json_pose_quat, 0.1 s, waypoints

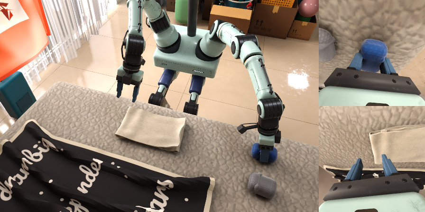R 491 -119 686, 28 -12 -95, -7 99 -14, 57. L 510 461 582, 9 22 -97, -100 1 -9, 47. Camera 1129 247 1380, -65 -23 -72, -33 94 0
{"right": {"position": [0.491, -0.119, 0.686], "rotation": [0.141, -0.043, 0.987, -0.064], "gripper": 0.057}, "left": {"position": [0.510, 0.461, 0.582], "rotation": [0.110, -0.703, 0.701, 0.045], "gripper": 0.047}}

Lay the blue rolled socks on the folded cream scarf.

{"right": {"position": [0.490, -0.167, 0.689], "rotation": [0.140, -0.042, 0.987, -0.065]}, "left": {"position": [0.510, 0.461, 0.581], "rotation": [0.111, -0.703, 0.701, 0.045], "gripper": 0.042}}
